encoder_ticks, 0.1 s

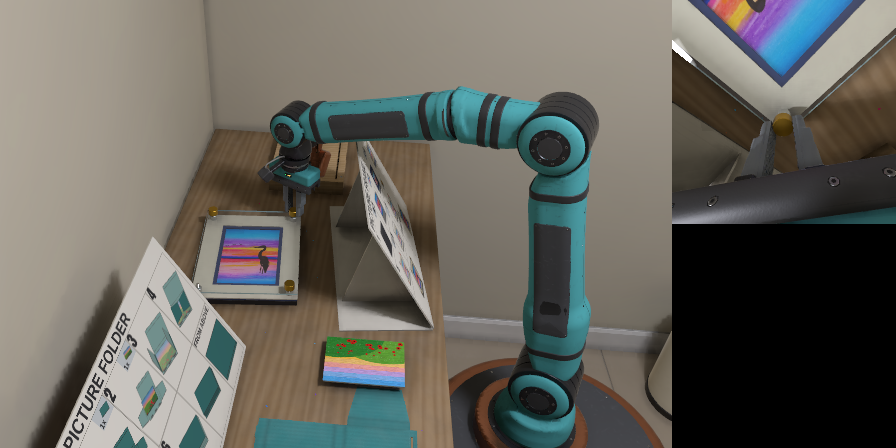R joints -22 7 103 0 70 94, 664 238 57, 0 0 -100, 96 30 0, 21. Base. Camera -342 1015 1001, 59 -53 -61, -65 -76 4
1802,2124,3221,2045,2846,3123,21,0,0,2048

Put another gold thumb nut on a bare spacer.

1800,2125,3220,2045,2848,3549,0,0,0,2048
